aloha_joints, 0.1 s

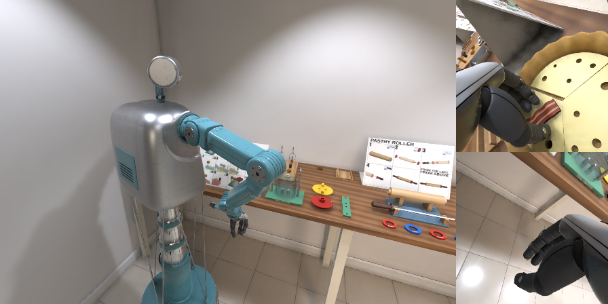R joints 0 85 -82 130 -29 -49 110, 129 -348 859, -18 0 -98, 98 0 -18, 24, tips 15 27 125, 21 67 126, 4 67 125. L joints 34 67 -63 94 105 -41 -69, 371 317 893, 1 0 -100, -33 94 0, 32, tips 15 -23 124, 21 -71 126, 3 -71 125. Torso joints 438. Base. Camera -479 -867 1585, 67 63 -38, 68 -73 -1
[0.592, 1.168, -1.107, 1.634, 1.826, -0.721, -1.196, 0.34, 0.015, -0.023, 0.124, 0.021, -0.071, 0.126, 0.003, -0.071, 0.125, -0.003, 1.491, -1.426, 2.275, -0.509, -0.849, 1.913, 0.25, 0.015, 0.027, 0.125, 0.021, 0.067, 0.126, 0.004, 0.067, 0.125, 0.438, 0.000, 0.000, 0.000]

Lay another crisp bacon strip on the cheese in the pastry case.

[0.602, 1.190, -1.101, 1.666, 1.821, -0.731, -1.169, 0.34, 0.016, -0.023, 0.124, 0.021, -0.071, 0.125, 0.004, -0.071, 0.125, -0.004, 1.491, -1.426, 2.275, -0.509, -0.848, 1.913, 0.25, 0.015, 0.028, 0.124, 0.021, 0.067, 0.126, 0.004, 0.066, 0.125, 0.438, 0.000, 0.000, 0.000]
